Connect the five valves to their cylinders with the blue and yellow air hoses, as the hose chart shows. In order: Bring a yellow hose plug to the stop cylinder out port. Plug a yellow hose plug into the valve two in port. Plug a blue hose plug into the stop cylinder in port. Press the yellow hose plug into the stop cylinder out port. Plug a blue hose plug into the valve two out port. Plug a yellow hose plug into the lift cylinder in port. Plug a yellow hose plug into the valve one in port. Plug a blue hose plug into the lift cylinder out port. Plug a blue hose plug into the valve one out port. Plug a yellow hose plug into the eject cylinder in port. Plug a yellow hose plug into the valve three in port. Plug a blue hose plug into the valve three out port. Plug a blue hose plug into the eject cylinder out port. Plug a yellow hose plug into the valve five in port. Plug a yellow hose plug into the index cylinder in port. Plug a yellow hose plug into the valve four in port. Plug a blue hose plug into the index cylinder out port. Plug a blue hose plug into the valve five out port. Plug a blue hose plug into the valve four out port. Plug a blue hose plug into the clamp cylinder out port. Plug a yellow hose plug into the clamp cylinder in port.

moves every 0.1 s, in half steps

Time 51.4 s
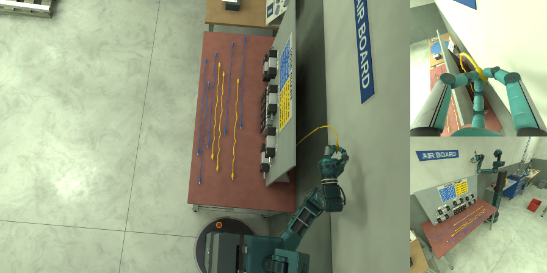C572 R645824338543541580559555441007t500492649i516509652m492504648e639875293

Rt501509494m511499494
Rt501509494m511499494
Rt501509494m511499494
Rt501509495m511500495
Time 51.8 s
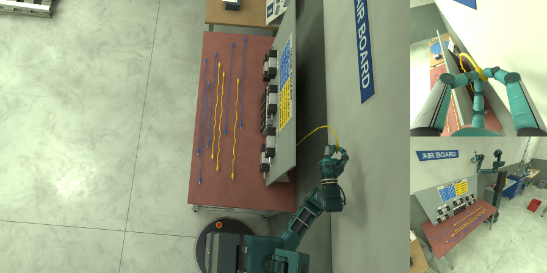C572 R645824338543541580559555441007t500492649i516509652m492504648e639875293

R497500501501502503500t501509495m511500495
R494500504500504506500t501509495m511500495
R490502509500506511500t501509495m511500495
R485502511501508513500t501509495m511500495
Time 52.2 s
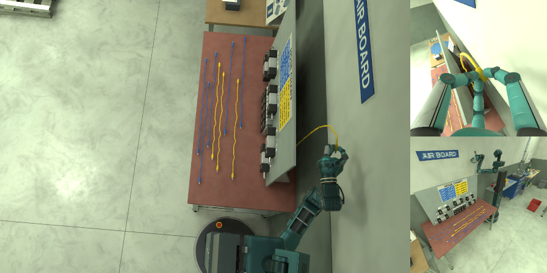C572 R644824339543543580556557440007t500492649i516509652m492504648e637874294

R479502515502510518500t501509495m511500495
R472500517503512520500t501509495m511500495
R466500517504514523500t501509495m511500495
R463498513505514526500t501509495m511500495
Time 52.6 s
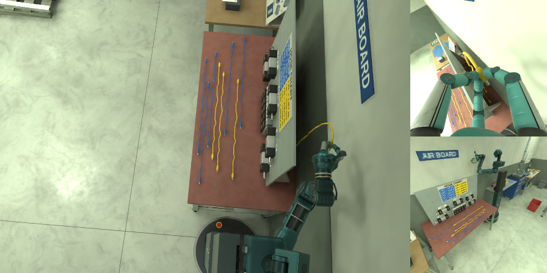C572 R639825343542548577540566436007t500492649i516509652m492504648e628873300

R460494510507514526500t501509495m511500495
R458490507509514525500t501509495m511500495
R454484501513512522500t501509495m511500495
R451480498515510521500t501509495m511500495
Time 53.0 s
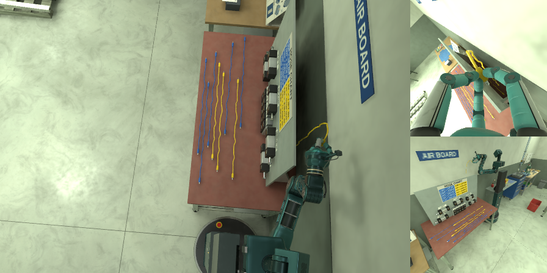C572 R630823344540551576521575438007t500492649i516509652m492504648e616870306

R449474493517510522500t501509495m511500495
R448468486520510521500t501509495m511500495
R443462480523508518500t501509495m511500495
R443460475524504516500t501509495m511500495
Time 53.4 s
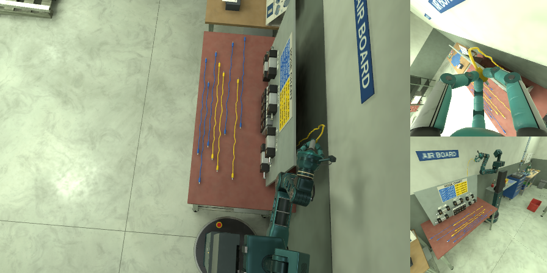C572 R619817342538546580505586449007t500492650i516509652m492504648e602867310

R444458472525502514500t501509495m511500495
R448456469525500512500t501509495m511500495
R450456468528498511500t501509495m511500495
R452458464529494509500t501509495m511500495
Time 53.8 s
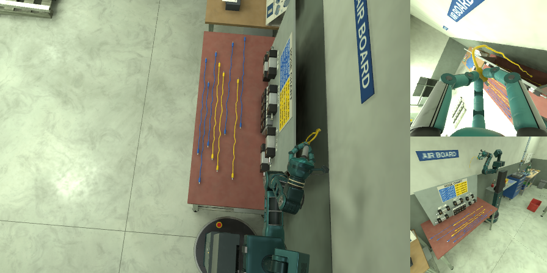C572 R609809337534536587497593463007t500492649i516509652m492505649e588862311

R450458463527492508500t500506496i481489488m513492490
R451456461525492508500i483490489
R500500500500500500500m516491489
R520518514
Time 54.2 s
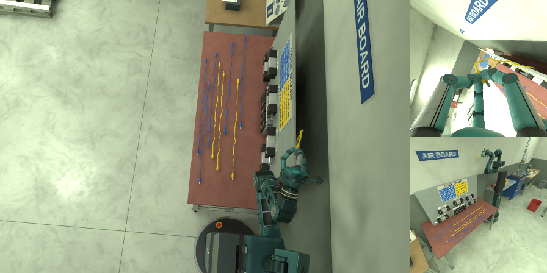C572 R599801330529523593494597478002t500498646i511506650m488507650e579859310

hold
hold
hold
hold
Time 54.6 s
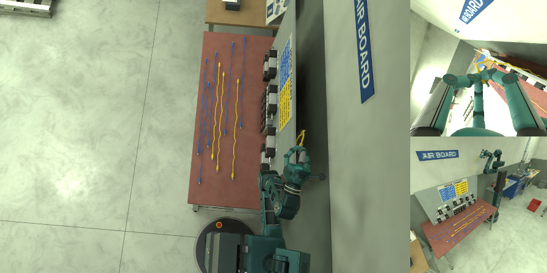C572 R603803332530526592494597475002t500498646i511506650m488507650e582860311

hold
Rt500504498i482490489m516491490
Ri484491490
Rt500490506i504502503m495503504
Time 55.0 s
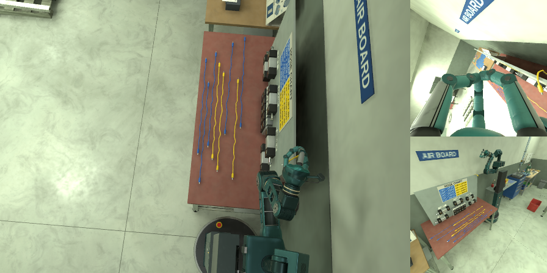C572 R602803332530525592494597475000t500497646i508504650m492505649e582860311

Rt500494506i500500503m498501504
hold
Rt500501502i497499501m502499501
Rt500504500i496498500m504498500
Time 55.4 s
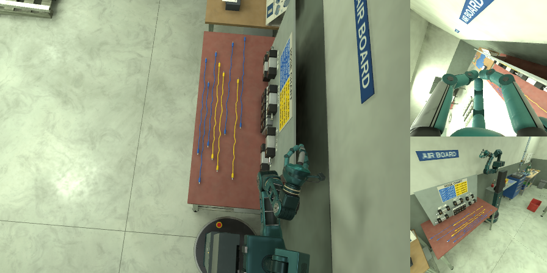C572 R602803332530525592494597475004t500491652i508505653m490506653e582860311

Rt500505500i495497500m505497500
hold
Rt500502499i496498498m503499499
Rt500510495i487492492m512493493
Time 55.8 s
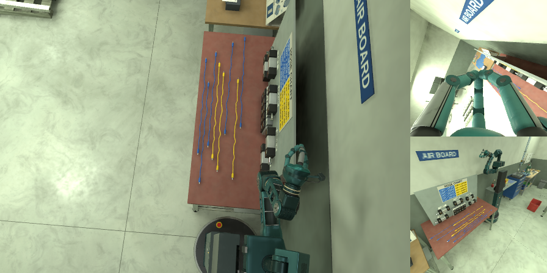C572 R602803332530525592494597475000t500492654i507504654m492505654e582860311

Rt500516491i480489486m519489487
Rt500520488i475486482m523487483
Ri476486482
hold
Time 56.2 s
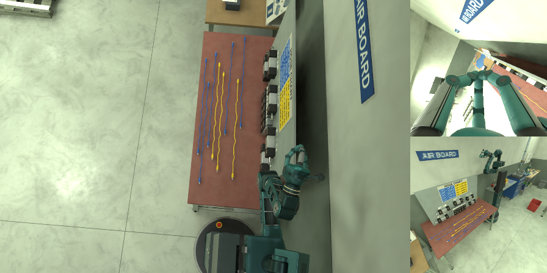C572 R602803332530525592494597475000t500494653i506503653m494504652e582860311

hold
hold
hold
hold
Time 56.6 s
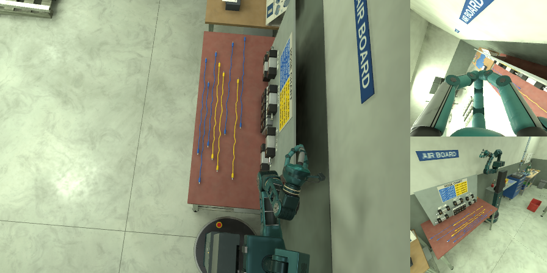C572 R602803332530525592494597475000t500494653i506503653m494503652e582860311

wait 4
Rt500515491i481489486m518490487
Rt500499500i492496495m506496496
Rt500469507i524514506m482511506
Rt500444506i548528505m448530505
Rt500434501i565537499m435537500
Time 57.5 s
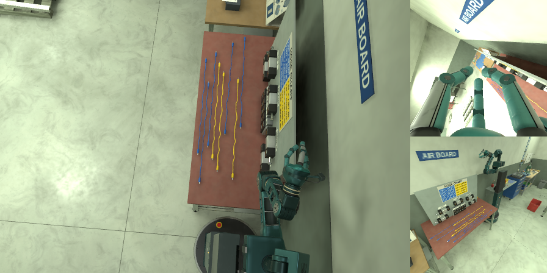C572 R602803332530525592494597475040t500467660i523513658m478513658e582860311

Rm450529495
Rt500475494m473516493
Rt500486495i511506496m490506496
hold
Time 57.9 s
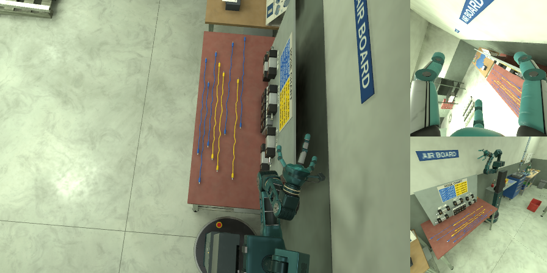C572 R602803332530525592494597475148t500419654i571541653m428541653e582860311

hold
R498508506498500499500t500509499i497498499m503498499
R497520512494498498500t500514500i492495500m508495500
R496536522491498496500i490494500m510494500
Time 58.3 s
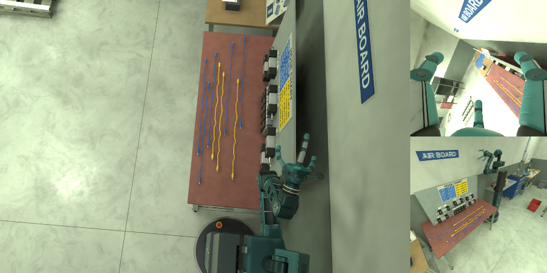C572 R602805333529527592495596473141t500423653i569540653m431540653e582862311

R492552531487498495500t500509500i490494500m510494500
R489568539483496493500i491495500m509495500
R488580541480494492500t500505500i491495500m509495500
R490586537478494491500t500504500i491495500m509495500
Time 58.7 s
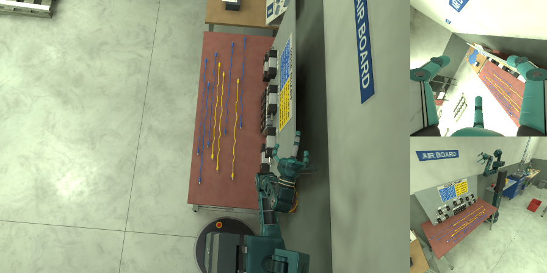C572 R600816339529534589499593464119t500432653i558534653m441534653e581873311

R489588532480494492500t500506500i491495500m509495500
R490588526480494492500t500507500i491495500m509495500
R489590523480492492500t500508500i490494500m510494500
R490590520480492492500t500508500i490494500m510494500
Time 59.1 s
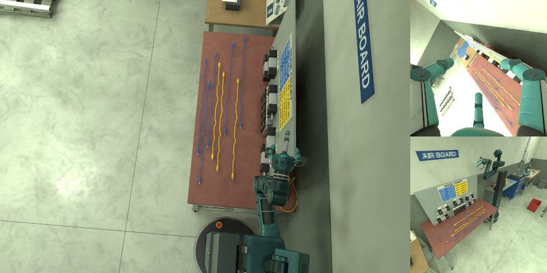C572 R597838346527547584508586449095t500440653i546527653m453527653e582888310

R493590517479492494500t500508500i490494497m510494497
R493592512479494494500t500508499i490494491m510494491
R493596508479494494500t500508499i490494487m510494487
R491596505479492494500t500510497i490494487m510494487
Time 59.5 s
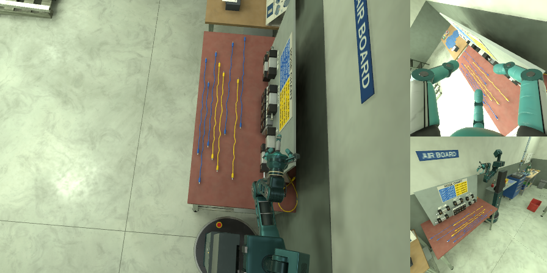C572 R596858349526558577515577437067t500450652i533519645m467519645e582903305

R492594503479492494500t500512492i491495492m509495492
R493594502479492494500t500511489i497498496m504498496
R493596497476490495500t500512487i498499499m502499499
R493596491476492495500t500511491i498499499m502499499
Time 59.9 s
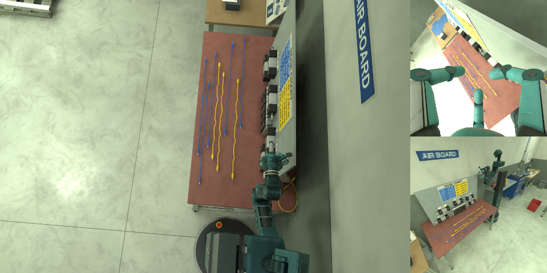C572 R594878349524568569523565427046t500465641i526515637m474515637e583916299

R495592485478492496500t500506500i495497498m505497498
R498588484480492496500t500494505i498499500m502499500
R500586483478492496500t500497500
R498590478478490496500t500501496
